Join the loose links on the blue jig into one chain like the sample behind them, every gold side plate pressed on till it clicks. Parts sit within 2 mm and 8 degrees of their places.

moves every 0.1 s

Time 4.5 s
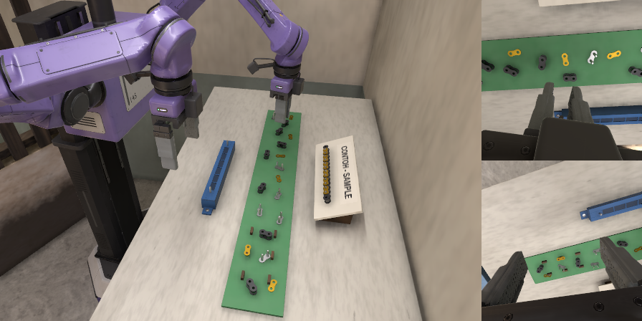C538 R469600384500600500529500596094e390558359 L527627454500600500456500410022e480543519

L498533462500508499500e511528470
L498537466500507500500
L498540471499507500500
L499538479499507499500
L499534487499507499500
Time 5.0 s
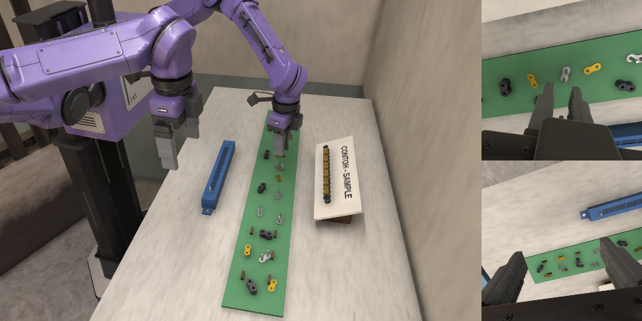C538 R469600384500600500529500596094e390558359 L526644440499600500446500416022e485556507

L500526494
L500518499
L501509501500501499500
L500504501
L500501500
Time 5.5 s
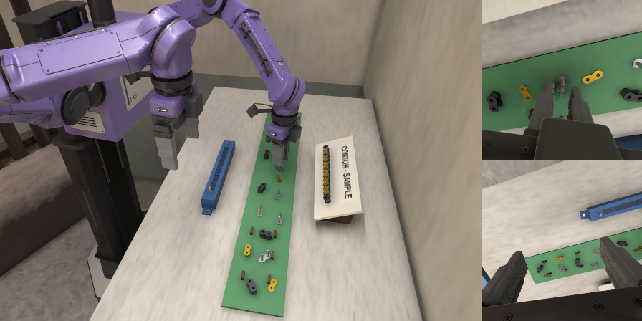C538 R469600384500600500529500596094e390558359 L526651439500600500443500418022e486560504

L500500500500500500500
hold
hold
L500504500
L499508500
L499509500
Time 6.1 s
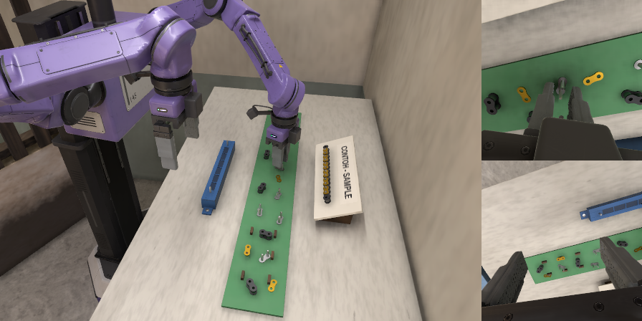C538 R469600384500600500529500596094e390558359 L526652439500600500443500418022e486561504

L500507500
L500504500
hold
hold
hold
L500500500500499500478
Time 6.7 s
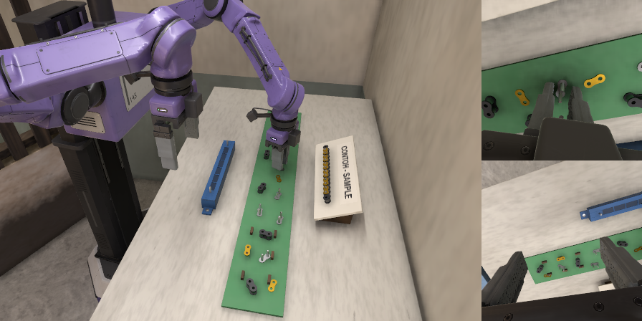C538 R469600384500600500529500596094e390558359 L526654439500600500443500418022e486562504

hold
hold
hold
R504502498500498500460 L500495500
R511507494500495500460e510506496 L500486500
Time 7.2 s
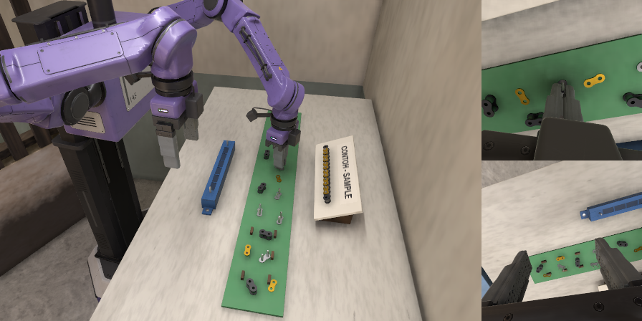C538 R470600384500600500527500596067e390558359 L525653439500600500444500417004e486562503

R521513489500490500460e520512493 L498477501499504500500
R531520485500485500468e528514493 L494474501500511501500
R537524481500482500500e530511496 L488476502500518501500
R540527480500481499500 L482480503500520500500
R539529480500480499500 L477485504500521500500
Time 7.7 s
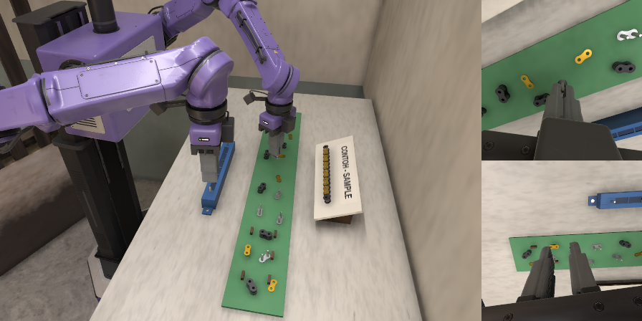C538 R485610376499600501503499600022e402563357 L521642440500600499427500432004e484555508

R538530481500480499500 L474489504501521500500
R537532481499479499500 L473493504501522501500
R537534482499479499500 L472496504500521501500e499490512
R535537483499479499500 L472498504500521501500e500491512
R532539485500480498500 L471499504500521500500e499492510
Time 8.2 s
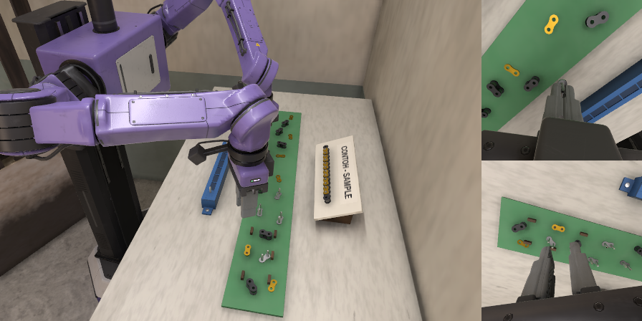C538 R501626367498600500470499595022e417566359 L508640442500600500408500460004e483549513

R528541486500480498500 L471500504500521500500
R523545488500480498500 L471501504500521500500
R518544491500480499500 L472500504500521500500
R511540495499482499500 L472500505501521500500
R506531497499485499500 L471500505501521501500
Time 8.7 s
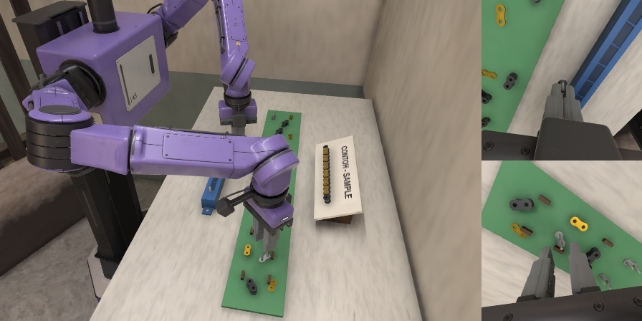C538 R510644363499600501445499583022e428574360 L496640444500600500400500490004e482545517

R502522499499491499500 L471500504500521501500
R501513499500495499500 L475501504500519500500
R500506500 L482504503500515500500
L490505502500510500500
L495504500
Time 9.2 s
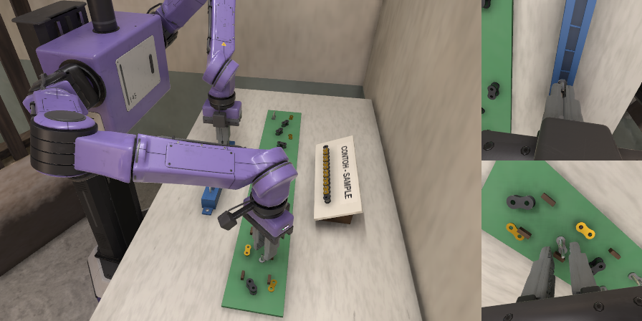C538 R510650363500600500438500578022e428577360 L486641445500600500402500518004e481544518

hold
hold
hold
R500504501 L500507501e504505499
R500509501 L499514501
R501511501 L499517501
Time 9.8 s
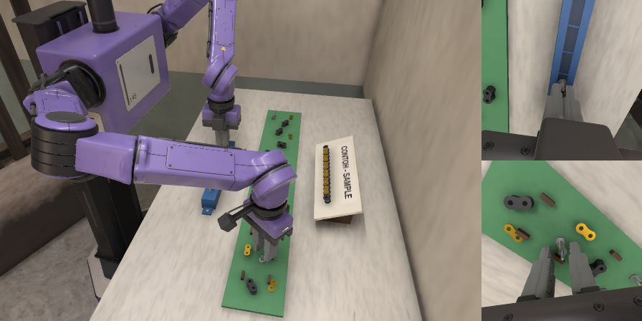C538 R510652363500600500438500578022e429577360 L485645445500600500402500519004e483546518

R501508500 L500514500
R500504500 L500509500
L500506500
hold
L500502501
hold
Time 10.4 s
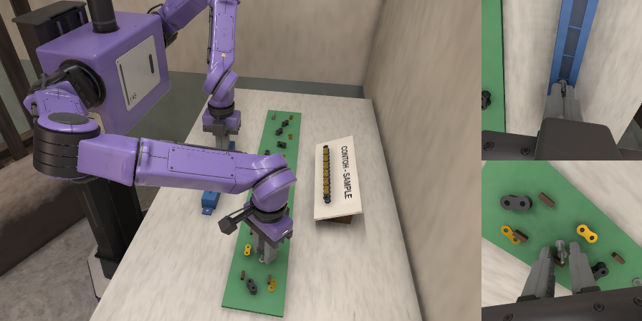C538 R510654363500600500438500578022e429578360 L485648445500600500402500519004e483547516

hold
hold
L499501500
hold
hold
L499502500
hold
hold
hold
L499501500
hold
L499502500
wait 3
L499500500
L499497500
hold
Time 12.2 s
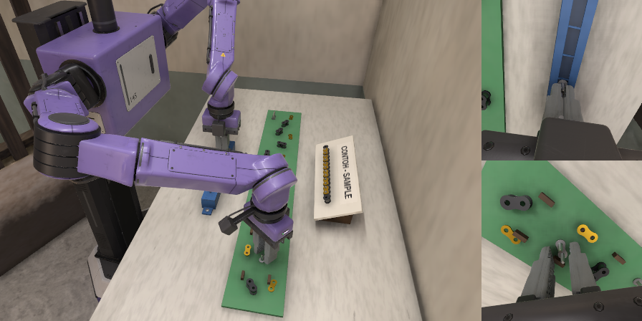C538 R511654363500600500438500578022e429578360 L485648445500600500402500519004e483547516

L499497500
hold
hold
hold
L501502500
L502504500
